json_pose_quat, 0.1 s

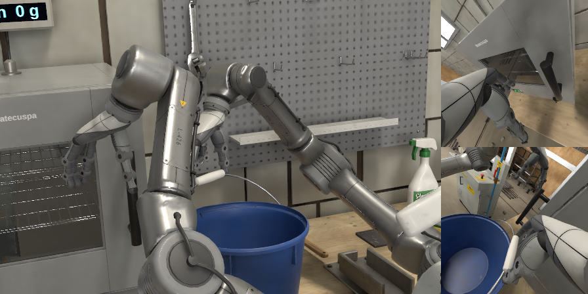R 601 -139 1253, -11 3 -99, 37 93 -1, 59, tips 10 -1 134, 17 100 136, 7 48 68, -11 46 60. L 657 156 1325, 0 0 -100, -100 0 0, 104, tips 9 10 133, 25 -112 135, 6 -113 135, -11 -113 131. Camera 5 988 1651, 43 -87 -25, -90 -44 -4
{"right": {"position": [0.601, -0.139, 1.253], "rotation": [0.059, -0.190, -0.980, -0.006], "gripper": 0.059, "thumb": [0.010, -0.001, 0.134], "index": [0.017, 0.100, 0.136], "middle": [0.007, 0.048, 0.068], "ring": [-0.011, 0.046, 0.060]}, "left": {"position": [0.657, 0.156, 1.325], "rotation": [0.001, 0.707, -0.707, -0.001], "gripper": 0.104, "thumb": [0.009, 0.010, 0.133], "index": [0.025, -0.112, 0.135], "middle": [0.006, -0.113, 0.135], "ring": [-0.011, -0.113, 0.131]}}

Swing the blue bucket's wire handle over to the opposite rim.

{"right": {"position": [0.597, -0.137, 1.257], "rotation": [0.059, -0.189, -0.980, -0.006], "gripper": 0.044, "thumb": [0.010, 0.007, 0.135], "index": [0.016, 0.091, 0.136]}, "left": {"position": [0.656, 0.156, 1.326], "rotation": [0.000, 0.707, -0.707, 0.000]}}
